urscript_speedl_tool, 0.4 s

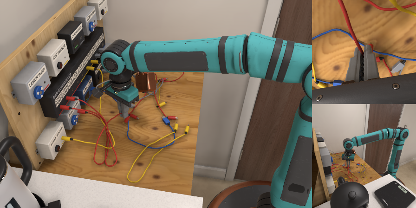R -116 670 741, 0 100 1, -77 -1 63, 3. Camera 738, -1 65 76, 100 1 0

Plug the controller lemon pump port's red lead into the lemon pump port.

speedl(in_tool([-0.039, -0.069, -0.002, 0.00, 0.00, 0.28]), a=5)
rq_move(255)
